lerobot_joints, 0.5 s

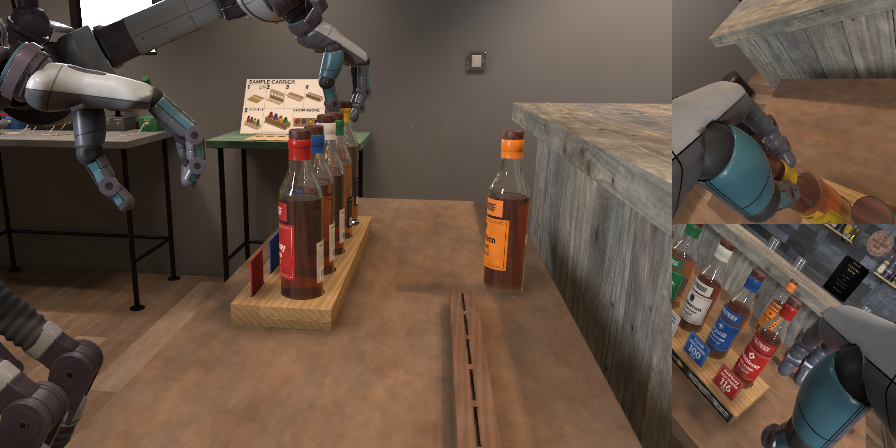R joints 111 114 -75 128 97 -34 0, 540 -520 197, 33 8 -94, 91 24 34, 60, tips 21 18 153, 30 98 155, 6 98 155. L joints 148 15 -103 94 79 -98 114, 771 -60 248, 1 0 -100, -77 -63 -1, 16, tips 20 -38 153, 30 -73 154, 5 -77 154. Torso joints 354. Camera 765 -1247 335, -1 97 -25, 100 1 0
{"right_j1.pos": 110.6, "right_j2.pos": 113.8, "right_j3.pos": -74.7, "right_j4.pos": 127.7, "right_j5.pos": 96.5, "right_j6.pos": -33.6, "right_j7.pos": -0.3, "right_grip.pos": 50, "right_thumb_x.pos": 21.1, "right_thumb_y.pos": 17.9, "right_thumb_z.pos": 152.9, "right_index_x.pos": 29.8, "right_index_y.pos": 98.2, "right_index_z.pos": 154.6, "right_middle_x.pos": 5.6, "right_middle_y.pos": 98.3, "right_middle_z.pos": 154.8, "left_j1.pos": 147.5, "left_j2.pos": 14.9, "left_j3.pos": -102.7, "left_j4.pos": 93.8, "left_j5.pos": 79.5, "left_j6.pos": -98.1, "left_j7.pos": 113.8, "left_grip.pos": 14, "left_thumb_x.pos": 20.2, "left_thumb_y.pos": -38.4, "left_thumb_z.pos": 152.6, "left_index_x.pos": 30.4, "left_index_y.pos": -73.1, "left_index_z.pos": 154.0, "left_middle_x.pos": 5.1, "left_middle_y.pos": -76.8, "left_middle_z.pos": 153.8, "t1.pos": 354.4}

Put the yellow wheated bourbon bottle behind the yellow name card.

{"right_j1.pos": 110.7, "right_j2.pos": 113.9, "right_j3.pos": -74.8, "right_j4.pos": 127.8, "right_j5.pos": 96.6, "right_j6.pos": -33.6, "right_j7.pos": -0.4, "right_grip.pos": 50, "right_thumb_x.pos": 21.2, "right_thumb_y.pos": 17.5, "right_thumb_z.pos": 153.0, "right_index_x.pos": 30.0, "right_index_y.pos": 98.6, "right_index_z.pos": 154.6, "right_middle_x.pos": 5.6, "right_middle_y.pos": 98.4, "right_middle_z.pos": 154.8, "left_j1.pos": 147.4, "left_j2.pos": 14.8, "left_j3.pos": -102.7, "left_j4.pos": 93.9, "left_j5.pos": 79.4, "left_j6.pos": -98.2, "left_j7.pos": 114.0, "left_grip.pos": 1, "left_thumb_x.pos": 24.7, "left_thumb_y.pos": -70.0, "left_thumb_z.pos": 140.6, "left_index_x.pos": 28.9, "left_index_y.pos": -53.4, "left_index_z.pos": 145.5, "left_middle_x.pos": 6.3, "left_middle_y.pos": -63.7, "left_middle_z.pos": 147.6, "t1.pos": 354.5}
